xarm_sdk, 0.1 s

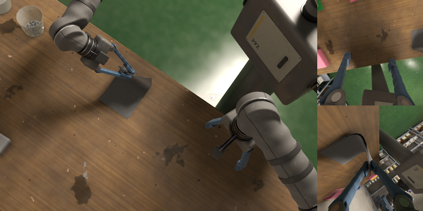R 466 -204 112, -56 52 -65, -83 -31 46, 3. L 380 170 258, 0 0 -100, 3 -100 0, 124. Camera 775 247 1261, -27 -25 -93, -85 52 11
right.set_servo_cartesian([466.4, -203.7, 112.3, 144.8, 37.1, -92.3])
right.set_gripper_position(18)
left.set_servo_cartesian([379.5, 169.8, 257.9, 179.9, 0.0, 1.7])
left.set_gripper_position(850)

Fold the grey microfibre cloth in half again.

right.set_servo_cartesian([482.5, -196.4, 97.2, 142.5, 36.3, -93.3])
right.set_gripper_position(0)
left.set_servo_cartesian([379.4, 169.8, 257.9, 179.9, 0.0, 1.8])
